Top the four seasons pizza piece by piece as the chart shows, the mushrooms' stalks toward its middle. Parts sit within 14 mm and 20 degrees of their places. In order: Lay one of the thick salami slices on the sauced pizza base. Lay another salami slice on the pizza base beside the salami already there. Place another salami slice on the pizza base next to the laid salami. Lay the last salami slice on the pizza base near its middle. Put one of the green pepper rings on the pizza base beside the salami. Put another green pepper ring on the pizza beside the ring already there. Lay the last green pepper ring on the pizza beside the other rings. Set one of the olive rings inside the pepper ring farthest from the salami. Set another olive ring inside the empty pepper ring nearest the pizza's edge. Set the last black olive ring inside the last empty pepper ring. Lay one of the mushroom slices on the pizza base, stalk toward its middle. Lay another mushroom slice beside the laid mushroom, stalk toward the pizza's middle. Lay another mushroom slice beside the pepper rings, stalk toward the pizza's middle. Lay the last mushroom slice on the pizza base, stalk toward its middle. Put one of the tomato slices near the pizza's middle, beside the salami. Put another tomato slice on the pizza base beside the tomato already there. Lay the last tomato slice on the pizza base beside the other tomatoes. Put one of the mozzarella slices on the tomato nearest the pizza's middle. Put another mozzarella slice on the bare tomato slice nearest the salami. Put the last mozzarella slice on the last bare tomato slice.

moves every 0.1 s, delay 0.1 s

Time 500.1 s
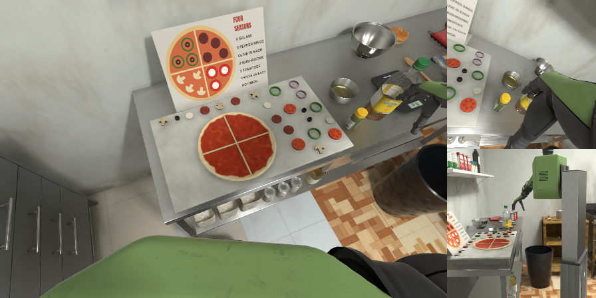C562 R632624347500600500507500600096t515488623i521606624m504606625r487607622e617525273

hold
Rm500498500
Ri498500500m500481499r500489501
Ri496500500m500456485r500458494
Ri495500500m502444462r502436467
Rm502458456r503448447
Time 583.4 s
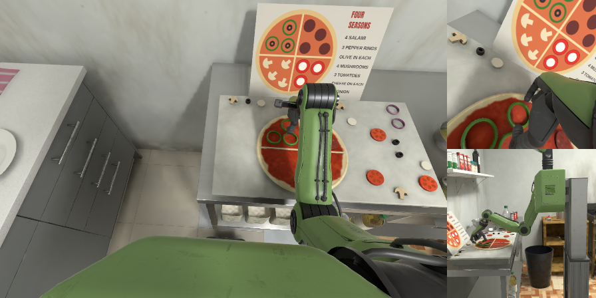C562 R555650355496599483521517596032t516515608i515580609m506544565r490542558e550624271

R500497500m500499507r500499505
R499493500r500499504
R498491502500499500500m500500503r500499503
R496491504500498500500t500501500i500499500r500500502
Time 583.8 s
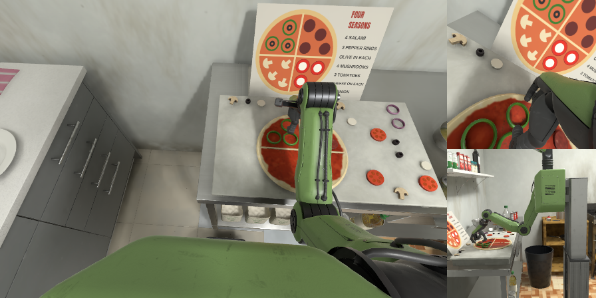C562 R555648355496599483521517596032t516514608i515580609m506543573r490540564e550624273

R493493506501497500500t500504499i500497499m500501500r500501500
R490495508502496501500t501504498i501497498m500500501r500500501
R488497510502495500500t500502500i500499500m499500500
R486498511503494500500t500502500i500498500m500500498r500500498
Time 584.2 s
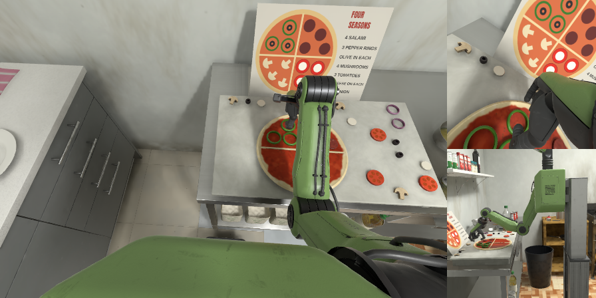C562 R551645358497599485515515598028t516518607i516577608m506544574r490540566e548623275

R484499512504493500500t500502499i500499499m500500501r500500501
R483499512504493500500t500503498i500496498m501500500r500500499
R482500513504493500500t501502499i501496499m500500501r500500501
R481501515505492500500i500498500
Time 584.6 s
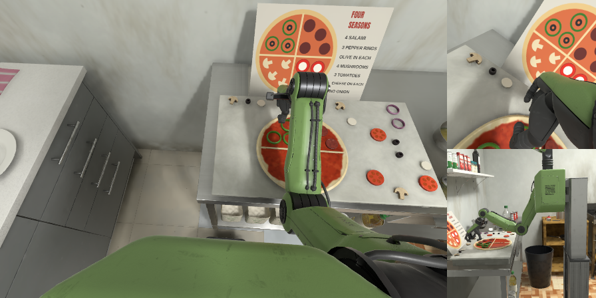C562 R544644364498599490505510599024t516520606i516575607m506543574r490540566e543622278

R480502516505492500500t500502500i500497500m500500497r500500498
R479502516505492500500t500501500i500500501m500500501r500500501
R480502517504492500500i501497500m500500499r500500499
R482502518503493499500t500502500i500499500m500500502r500500502
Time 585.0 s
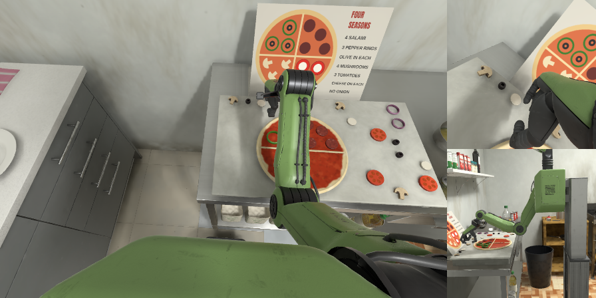C562 R537645370499600496494504600021t516522606i517572607m506544572r490540565e538621280

R482504516503494500500i500498499r500500501
R482505514502495500500i500499500
R484505512501495500500i500498500m500500499r500500499
R486506511501496500500i500500501m500500501r500500499
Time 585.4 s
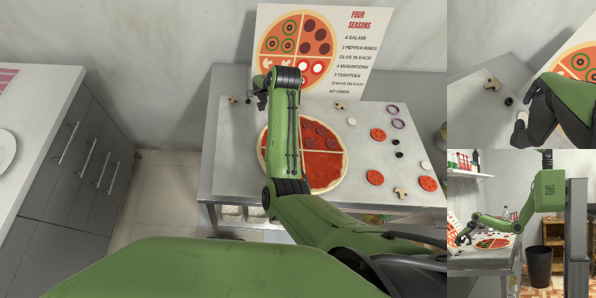C562 R528647378500600500484500599018t516523606i517570607m506544574r490540566e533617285

R488507510500497500500i500501500m500500501r499500500
R490508508500498500500i500501500m500500501r500500501
R493509506
R496510503
